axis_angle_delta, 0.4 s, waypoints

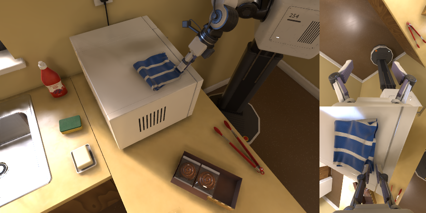R 480 -456 303, 17 -42 -89, -83 42 -36, 17. L 563 248 400, 0 0 -100, 0 -100 0, 96. Camera 1034 -419 844, -54 -12 -84, -27 96 4

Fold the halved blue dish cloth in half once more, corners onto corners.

right position: -0.5 0.2 1.9; rotation: 0.58 0.82 0.02 6.7; gripper: 2.5
left position: 0.0 -0.1 0.0; rotation: -0.40 -0.91 -0.01 0.1
